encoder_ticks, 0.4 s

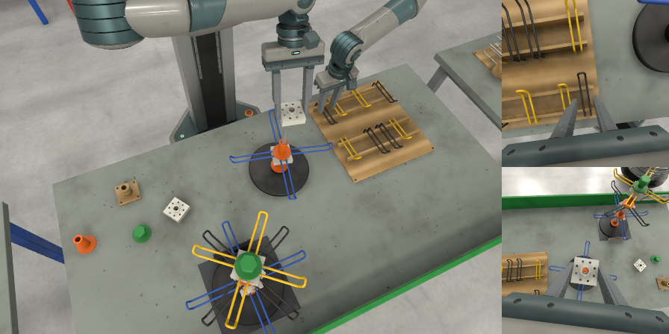R joints 115 11 -98 109 -89 86 -69, 565 28 318, 38 -8 -92, -23 -97 -1, 57. L joints 79 59 -99 134 -108 81 77, 421 276 52, 0 0 -100, 0 -100 0, 38. Torso joints 723. Base. Camera 975 -267 944, -43 20 -88, 40 92 1
3359,2168,927,3286,1032,3029,1257,57,2943,2717,918,3571,823,2965,2921,38,723,0,0,2048

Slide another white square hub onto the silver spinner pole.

3357,2166,930,3304,1038,3032,1275,47,2943,2717,918,3571,822,2966,2921,38,723,0,0,2048
